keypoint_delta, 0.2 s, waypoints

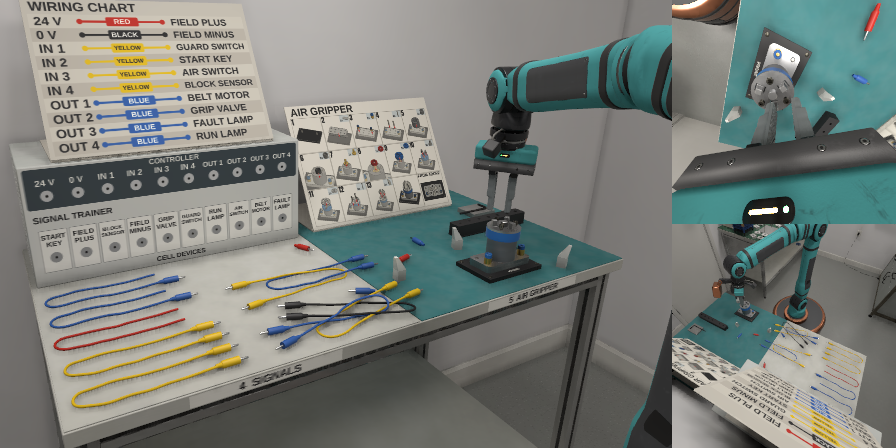R 331 355 1075, 1 100 5, -93 -1 38, 22. Base. Camera 485, 1 35 94, 100 -2 0

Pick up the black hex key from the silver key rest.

R508503524495495560489495521
